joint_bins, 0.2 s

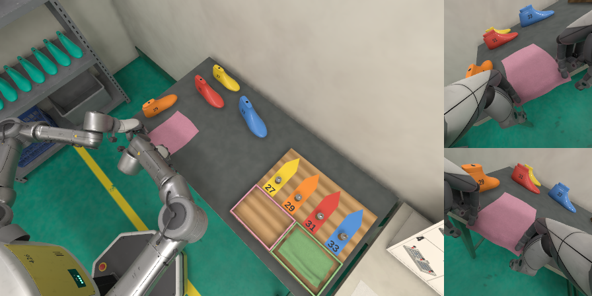R joints 96 22 -90 88 -114 67 -77, 575 131 15, -12 18 -98, 99 -9 -14, 12, tips 15 30 134, 17 68 135, 7 48 81, -11 43 71. L joints 41 69 -47 125 55 -68 63, 588 266 15, -15 -16 -98, -99 9 14, 12, tips 15 -30 134, 16 -68 135, 7 -47 80, -11 -43 71. Torso joints 603. Base. Camera 514 -380 978, 26 31 -91, 65 -76 -7

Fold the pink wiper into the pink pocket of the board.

128 128 128 128 128 128 128 39 128 128 128 128 129 128 128 128 128 128 128 128 128 128 128 128 128 128 128 40 128 128 128 128 126 128 128 128 128 128 128 128 128 128 128 128
